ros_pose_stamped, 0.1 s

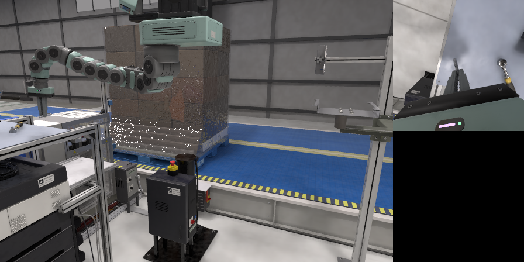R 783 98 1413, 8 1 -100, 88 47 7, 7. Base. Camera -490 1057 1661, 37 -90 -24, -93 -38 0
pose: {position: {x: 0.7833, y: 0.0984, z: 1.4132}, orientation: {x: 0.512, y: 0.858, z: 0.025, w: 0.030}}
gripper: {position: 0.0071}
base: {forward: 0.0000, left: 0.0000, turn_left: 0.000}

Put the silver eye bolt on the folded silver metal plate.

pose: {position: {x: 0.7839, y: 0.0987, z: 1.4332}, orientation: {x: 0.443, y: 0.895, z: 0.033, w: 0.043}}
gripper: {position: 0.0002}
